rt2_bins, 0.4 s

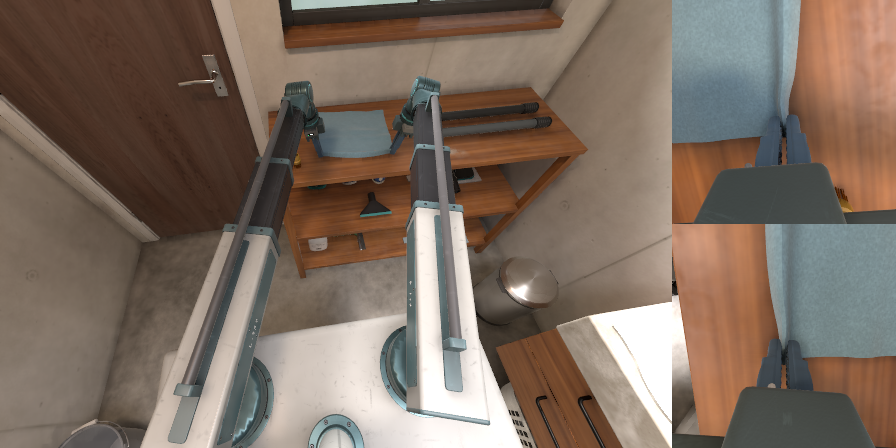R 734 -323 876, 11 18 -98, 99 -13 8, 4. L 758 -64 876, 6 -20 -98, -100 6 -7, 4. Camera 30 -11 1557, 53 -8 -85, -15 -99 0

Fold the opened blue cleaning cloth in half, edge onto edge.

0 141 129 146 101 53 124 255 140 126 143 156 53 133 255
